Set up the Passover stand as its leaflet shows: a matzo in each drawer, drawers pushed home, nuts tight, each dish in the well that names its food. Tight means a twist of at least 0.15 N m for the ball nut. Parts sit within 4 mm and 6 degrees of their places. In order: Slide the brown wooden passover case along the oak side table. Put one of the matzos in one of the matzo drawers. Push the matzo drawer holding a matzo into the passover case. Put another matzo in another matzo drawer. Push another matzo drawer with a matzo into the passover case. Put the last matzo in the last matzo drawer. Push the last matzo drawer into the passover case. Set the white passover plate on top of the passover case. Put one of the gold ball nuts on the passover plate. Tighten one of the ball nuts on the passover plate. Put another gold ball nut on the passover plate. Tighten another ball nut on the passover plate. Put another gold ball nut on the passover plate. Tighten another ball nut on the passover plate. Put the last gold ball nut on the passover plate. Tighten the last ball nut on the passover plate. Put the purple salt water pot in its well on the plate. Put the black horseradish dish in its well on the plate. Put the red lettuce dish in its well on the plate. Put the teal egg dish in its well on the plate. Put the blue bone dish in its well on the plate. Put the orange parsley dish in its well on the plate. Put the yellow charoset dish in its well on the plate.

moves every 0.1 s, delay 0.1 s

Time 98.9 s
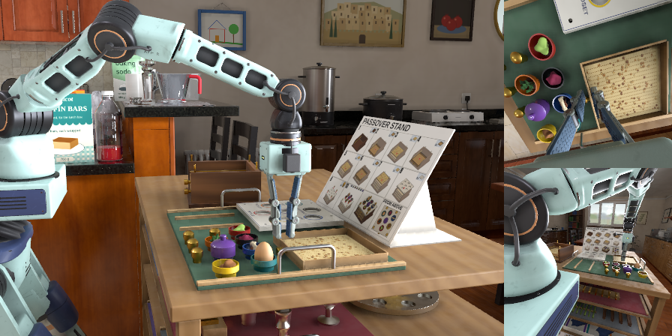C510 R517578512501600500596499527017e435478502

R501515500
R500508501
hold
R500500500
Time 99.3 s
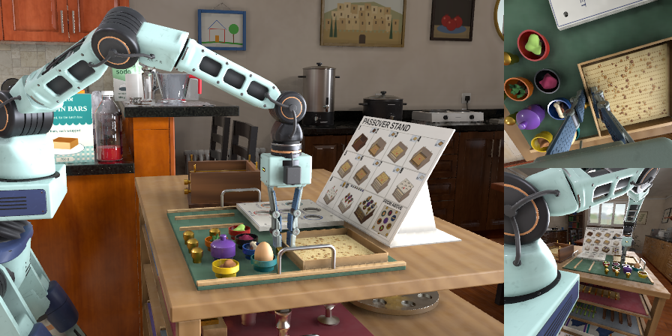C510 R517584513501600500596499526017e436481502

R500500500500500500483
hold
R500500500
hold
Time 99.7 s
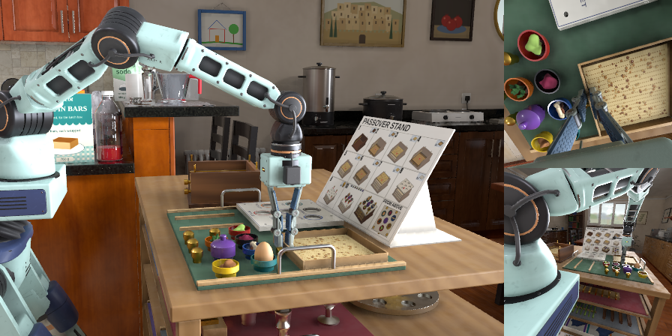C510 R517584513501600500596499526005e436481502

hold
hold
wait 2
R500492501
R498483503
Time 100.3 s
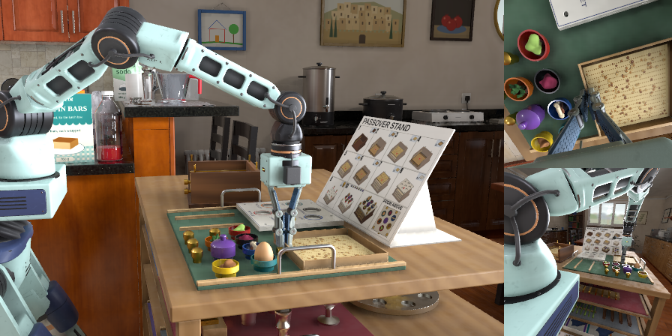C510 R517583512501600500596499527003e436481502

R490476512
R481473521500500499500e482472502
R473471528e477467504
R468471532e475465508
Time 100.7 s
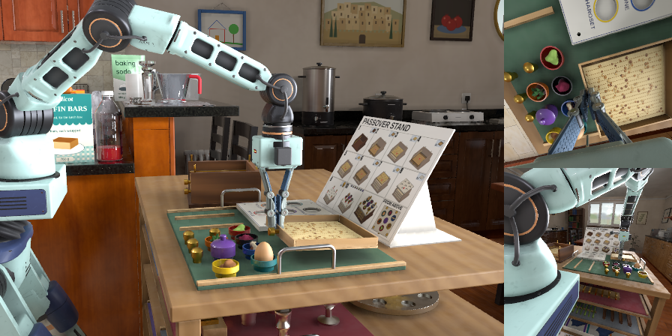C510 R511573519501600500596499526003e432473503

R466473536500501500500e475466511
R467474536e476469513
R468474537501500500500
R468473538501500500500
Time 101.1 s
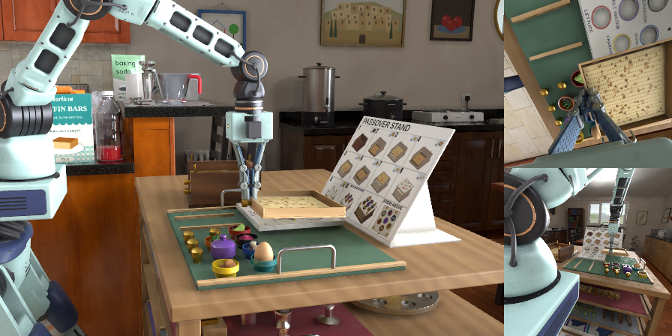C510 R497562534502600499597498526003e421458508

R465473539
R465475538
R465478538501501500500
R465481539
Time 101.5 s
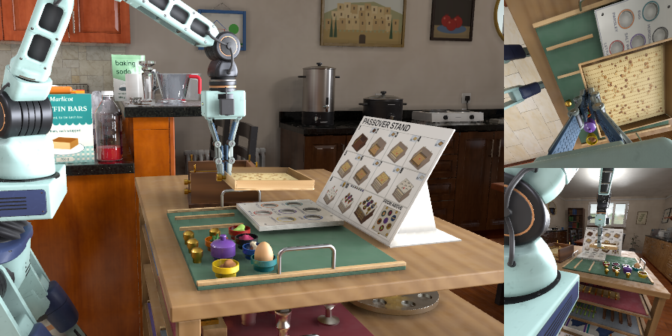C510 R481551551502600500597498525003e409446516

R463486541
R461490542
R462495541e476486522
R462498541501501499500e478489521
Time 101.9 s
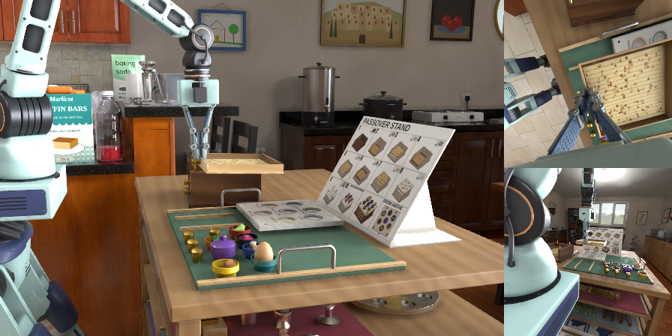C510 R463545570503600500597497524003e395436529

R462500541e478490523
R463501540e479492524
R462501541
R461500542
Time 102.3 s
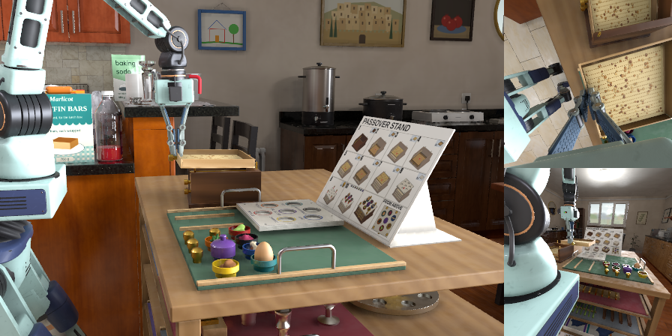C510 R448546585503600500597497523003e387433537

R463498542501501499500
R464498541
R464499541
R464499541
